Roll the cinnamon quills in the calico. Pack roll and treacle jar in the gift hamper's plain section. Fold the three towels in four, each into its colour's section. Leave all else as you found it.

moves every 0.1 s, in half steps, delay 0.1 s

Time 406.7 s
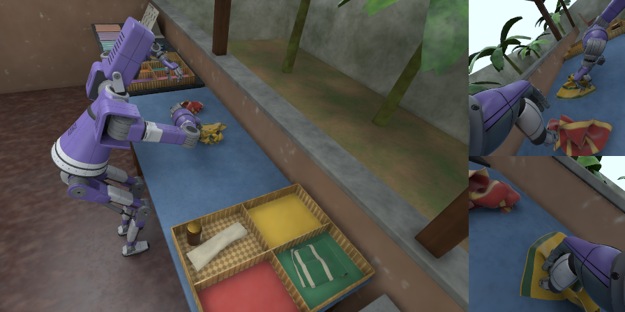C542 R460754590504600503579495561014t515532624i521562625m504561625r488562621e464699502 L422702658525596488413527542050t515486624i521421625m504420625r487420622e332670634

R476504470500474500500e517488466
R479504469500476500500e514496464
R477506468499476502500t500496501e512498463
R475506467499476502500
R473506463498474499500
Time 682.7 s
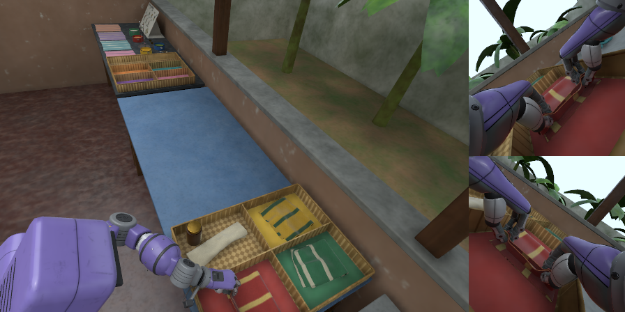C542 R534748315525594523570466562000t516542623i522555626m504554624r487549621e498714213 L521748342534594504407534489000t515458624i522445626m504446625r487451621e418713379

Rt499498500i499499499m500502500r500507500 Lt500501500i499500499m500498500r500493500
Rt499495501i499501500m500503501r500507500 Lt500505501i500498500m500497501r500492500
Rt499494501m500503501 Lt500506501m500497501
R502498501t499495501i500501500 Lt500505501i500499500
Rt499496500i500503499m500503500r500503500 L501498498t500504500i500497500m500497500r500497500
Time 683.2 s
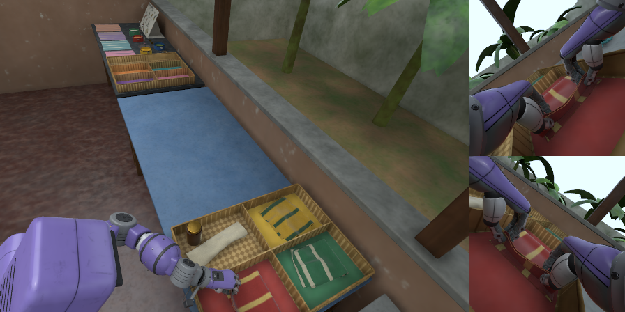C542 R535748315525594523570466562004t515537624i521557626m504557625r487557621e498714213 L521748342534594504407534489005t515463624i521443626m504443626r487443621e418713379

R501498503i500503500 L503496499
R501498503t500496500i500505500m500504500r500505500 L504496498t500504500i500496500m500496500r500495500e505494503
R501498503m500503500 Li500497500
R499498502t500496500i500503500m500504500r500504500 L499498497t500503500i500496500m500496500r500496500
R496496500t500498500i500502500 L497498498t500502500
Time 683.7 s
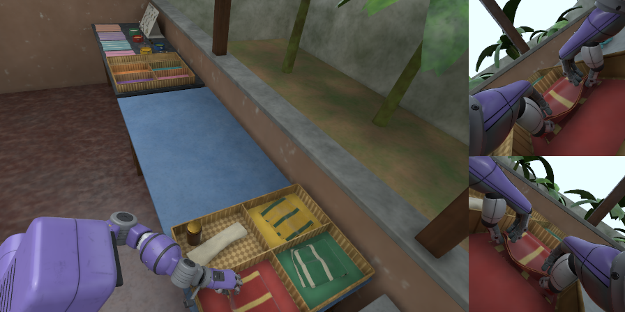C542 R535747315525594523570466562015t515532624i521562625m504562625r487563621e499713213 L521747342534594504407534489015t515468625i521438625m504438626r487437621e419713379

R492496498t500497500i500503500m500503500r500503500 L495498497499500502500t500503500i500497500m500497500r500497500
R490498497497500501500i500502500 L492500493r500498500
R489500496496500502500t500497500i500503500m500503500r500502500 L489498491501500503500t500503500i500498500m500497500r500497500
R487498495498500503500m500502500 L488498493500500504500i500498500m500498500
R487498495t500497500i500503500m500503500r500502500 L488498493t500503500i500497500m500497500r500498500
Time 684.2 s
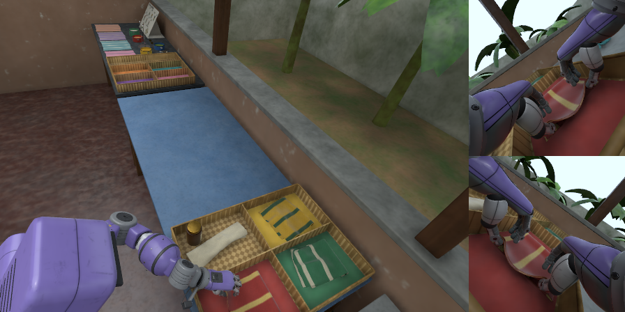C542 R532747314524595521571468563021t515528624i521565625m504565625r487566621e499713213 L519747340532595504406533489021t515471625i521435625m504435625r487434621e418713380

R489498496499500502500e504494498 L488496493i500498500
R489494496i500501500m500501500 L490494494501500503500r500499500
R491486495 L493488496
R492478498 L493478496500500500500
R492472498 L492470498
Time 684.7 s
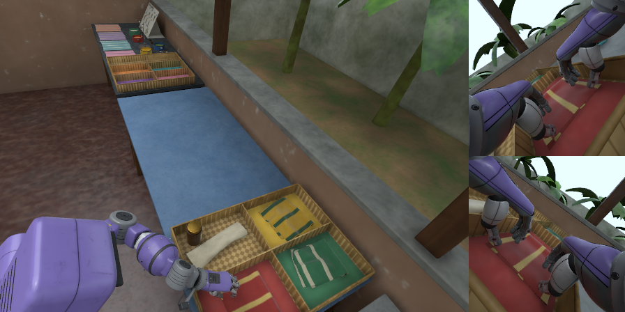C542 R530745313523595521571469563026t515526624i521567625m504567625r487567621e499712212 L516745339531595504405531489026t515474624i521433625m504432626r487432621e418712380

R493472496 L494470499
R497478498 L497478498
R498486499 L498486499
R499492502
R500498500 L500498500
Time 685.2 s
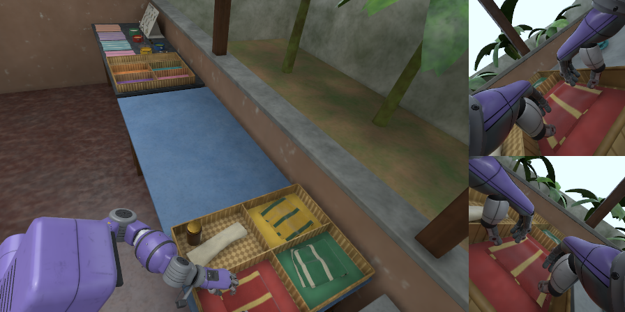C542 R528739313523595521571469563026t515526624i521567625m504567625r487567621e500710212 L515739338531595504406531489026t515474624i521433626m504432626r487432621e418710381

hold
hold
hold
R502478504t500497500i500503500m500503500r500503500 L500478507t500502500i500498500m500498500r500498500e502484508
R508456507501502498500 L503454515501498498500e504474514
R513436510502504497500t500494500i500507500m500507500r500507500 L505436526500496496500t500507500i500493500m500494500r500493500e504468516
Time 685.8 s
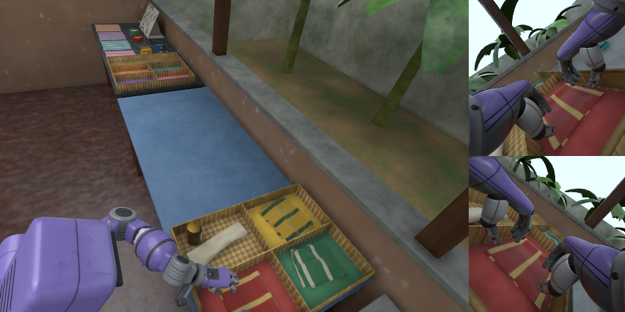C542 R529734313524595521571468562030t514524624i521569625m504569625r487570621e502709213 L515734340531595504406532489029t515475624i521431626m504431626r487431621e419707383

R516430512503504495500t501498500i500502500m500502500r500503500 L507430532501494494500t500502500i500498500m500499500r500498500e503468518
R518432513506502494500t501495500i500504500m500504500r500505500 L508434537501492494500t500506500i500495500m500495500r500495500
R521446512505504496500t500498500r500502500 L510448538501492494500t500501500i500499500m500499500r500499500
R523454511506506494500t500496500i500504500m500504500r500503500 L512454542501494491500t501504500i500496500m500495500r500496500
R526456515507506492500t500498500i500502500m500502500e512482519 L513458545501492491500t501501500i500499500m500499500r500499500
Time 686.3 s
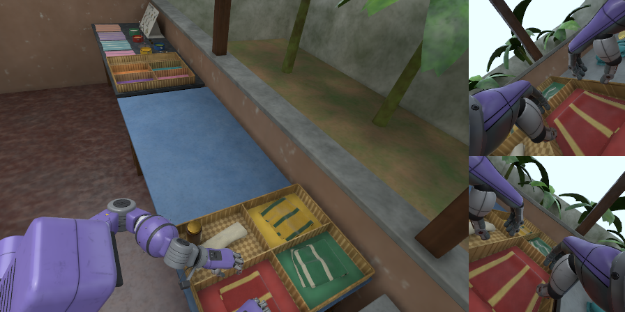C542 R534720316528593523572463559039t515520624i521574625m504574625r487575621e505704216 L518719348536593506408537484039t514480624i521426626m504426626r487426622e419701386

R528460516505506491500t500497500i500502500m500502500r500503500 L514460548502492489500t500504500i500497500m500497500r500497500
R529462517505506491500i500502500m500502500 L516464549503492490500t500502500
R531464518507508492500t500497500i500502500m500502500r500502500 L516466551503490490500t500503500i500497500m500497500r500497500
R533468519507508492500i500502500m500502500r500502500 L517468554503490490500
R533470519505508491500t500498500i500502500m500502500 L517470554502490489500t500503500i500498500m500498500r500498500
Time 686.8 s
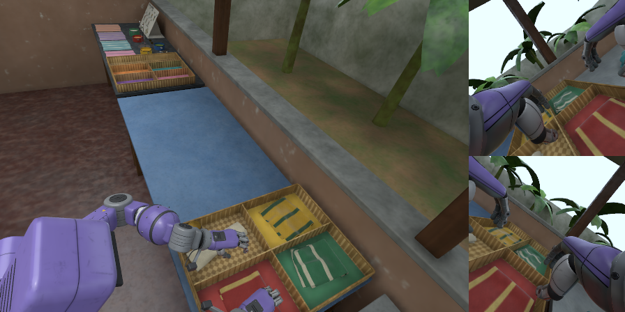C542 R542709321536589526573455552046t515516624i521578625m504578625r487578621e508701222 L522709362544589511414545478046t515484624i521423626m504422626r487422622e417698388

R530474520506508490500t500498500i500502500m500502500r500502500 L517474554503490490500t500502500i500498500r500498500
R534476522506508490500t500498500i500502500m500502500r500502500 L517476561504490489500t500503500i500497500m500498500r500498500e494488506
R536478526506510490500t500497500i500502500m500502500r500502500 L520476565504490489500i500498500r500498500e494488506
R538478529506512490500i500502500m500502500r500502500 L520478572504488489500t500502500i500498500m500497500r500497500e495492504
R539480532506512490500t500498500i500502500m500502500r500502500 L519478574504488489500t500502500i500498500
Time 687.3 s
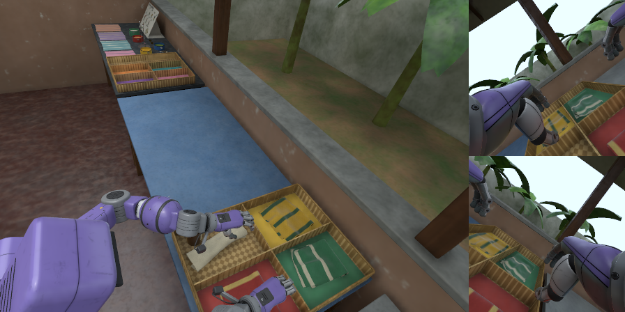C542 R551702327546584527572446543052t515513624i521580625m504581625r487581621e509699230 L527702378550584518420554472052t515487624i521420626m504420626r487419622e416695390

R537480531506510490500t500498500i500502500m500502500r500502500 L519482571504488489500t500502500i500498500m500497500r500498500
R532482528506510490500t500498500i500502500m500502500r500502500 L516484563503490490500t500502500i500498500r500498500
R525488521504508493500t500498500i500502500m500502500r500502500e502490529 L513488549502492492500t500503500i500498500m500498500r500498500
R517492515503506495500 L509492533503494495500i500498500
L504496516
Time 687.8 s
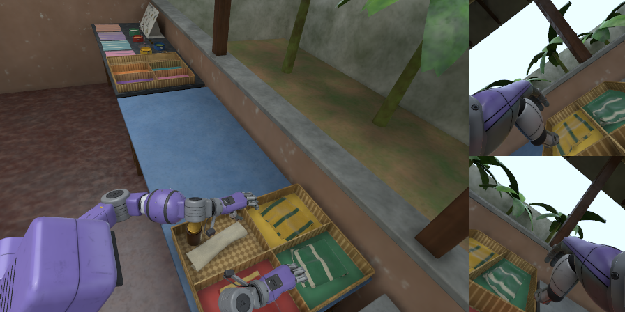C542 R561697334555579526571439534058t515510624i521584625m504584625r487584621e509697241 L532698395555579526428561466059t515490625i521416626m504416626r487416622e416694390

hold
R499500502
hold
hold
hold
B497500500
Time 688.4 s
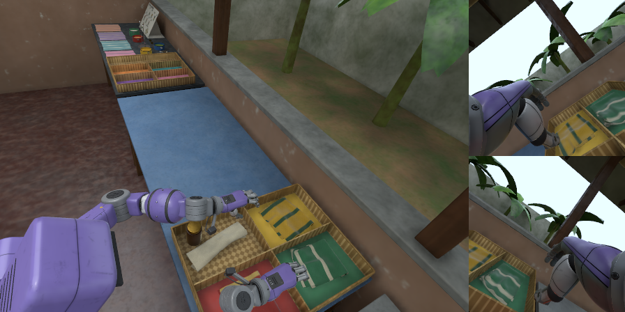C542 R561697335556579527571438534059t515510624i521584625m504584625r487584621e509697241 L532697396555579526429561466060t515491625i521416626m504416626r487416621e416694390

B488500500
B476500500
B463500500
B452500500
B444500500
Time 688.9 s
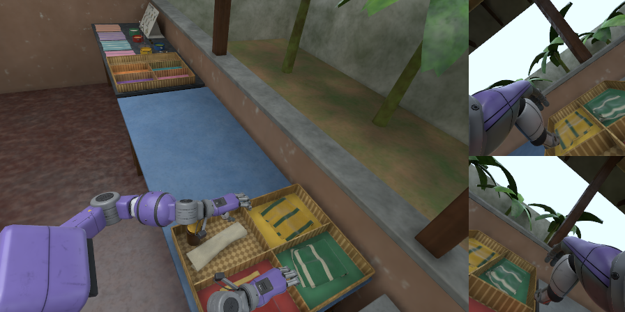C542 R548698329555579527571439534059t515510624i521584625m504584625r487584621e496697235 L519698390555579526429561466060t515491625i521416626m504416626r487416621e403694384

B439500500
L498500499 B436500499
B434500499
B436500500
B441500500
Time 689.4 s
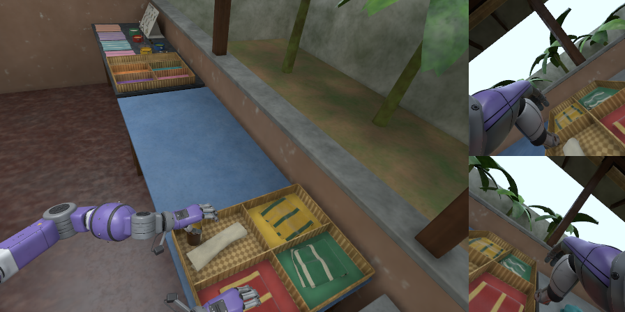C542 R520697315556579527571438533059t515510624i521584625m504584625r487584621e472697223 L491697376556579526429561466060t515491625i521416626m504416626r487416621e379694372

B448500500
B457500500
B468500500
B479500500
B491500500
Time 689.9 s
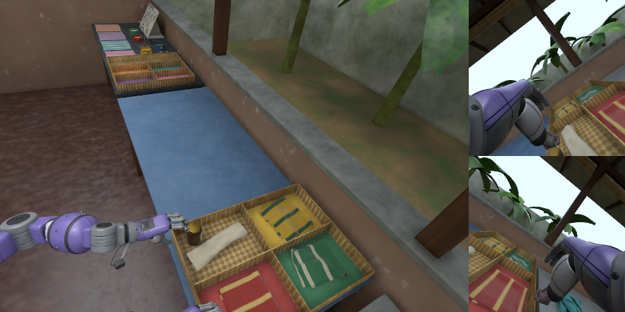C542 R498697305556579527571438533059t515510624i521584625m504584625r487584621e448697212 L470697366556579526429562466060t515491625i521416626m504416626r487416621e355694361

hold
hold
hold
hold
hold
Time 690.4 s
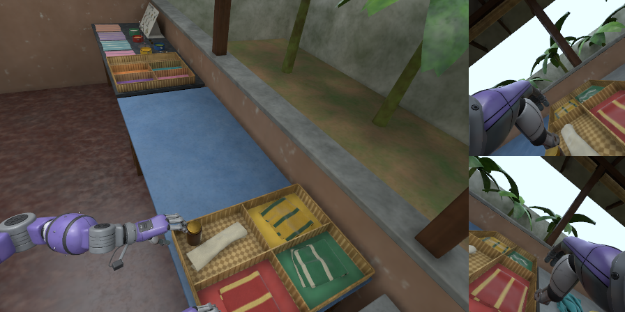C542 R498697304556579526571438534059t515510624i521584625m504584625r487584621e446697211 L469697366555579526429561466060t515491625i521416626m504416626r487416621e353694360

hold
hold
hold
hold
hold
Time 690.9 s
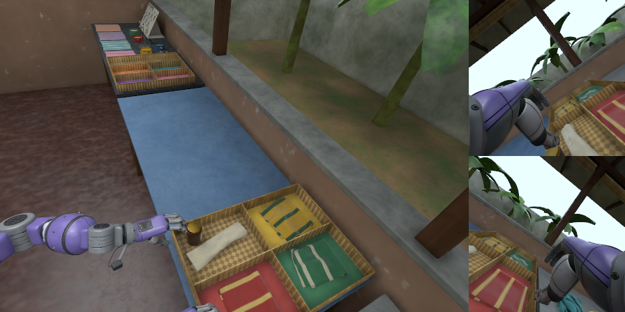C542 R498697304556579527571438534059t515510624i521584625m504584625r487584621e446697211 L469697365555579526429561466060t515491625i521416626m504416626r487416621e353694360

hold
hold
hold
hold
hold
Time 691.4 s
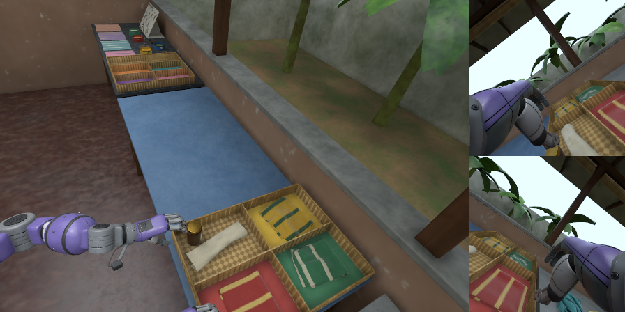C542 R498697304556579527571438534059t515510624i521584625m504584625r487584621e446697211 L469697366555579526429561466060t515491625i521416626m504416626r487416621e353694360

done
